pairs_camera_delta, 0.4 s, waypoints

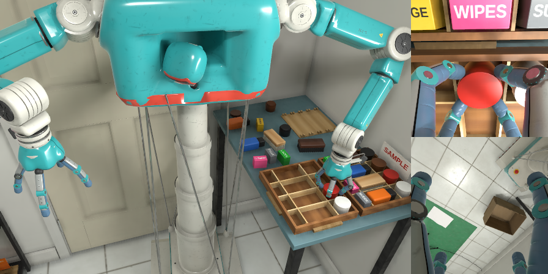R -330 105 745, 0 79 61, 99 -8 10, 126, tips 0 -73 123, 72 0 123, 0 72 123, -72 0 123. L 412 168 1126, 0 79 61, 88 29 -38, 47, tips 0 31 123, 30 0 122, 0 -30 122, -30 0 122. Base. Camera 864, 0 -79 -61

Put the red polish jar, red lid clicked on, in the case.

R: position x=+0 y=+0 z=+0 thumb thumb_x=+0 thumb_y=+0 thumb_z=+0 index index_x=+0 index_y=+0 index_z=+0 middle middle_x=+0 middle_y=+0 middle_z=+0 ring ring_x=+0 ring_y=+0 ring_z=+0 | L: position x=+0 y=-13 z=-9 rotation rx=+0.0 ry=+0.0 rz=+0.0 grip=+16 thumb thumb_x=+0 thumb_y=+8 thumb_z=+0 index index_x=+8 index_y=+0 index_z=+1 middle middle_x=+0 middle_y=-9 middle_z=+1 ring ring_x=-8 ring_y=+0 ring_z=+1 | base forward=+0 left=+0 turn_left=+0.0
